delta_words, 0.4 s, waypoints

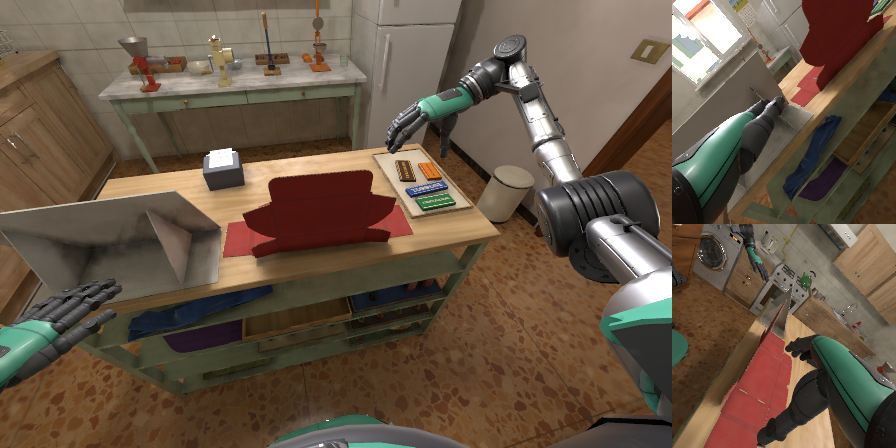R 184 297 510, -23 97 -4, -96 -23 -18, 96, tips 15 -21 118, 21 109 123, 4 108 124, -12 110 120, -28 107 100. L -383 435 135, 4 96 28, -15 29 -95, 29, tips 55 -104 74, 27 -143 97, 4 -153 102, -17 -144 98, -40 -123 85. Base. Head -14 44. Camera 1396, 1 72 69, 100 -1 0

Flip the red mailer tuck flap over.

R left 82 up 46 near 24 tipaway 9 ccw 24 tipright 1 close 10t500511505i500482503m500480501r500481501l501489507 L right 0 close 1t500500500i500500500m500500500r500500500l500500500 B500500500 E501500
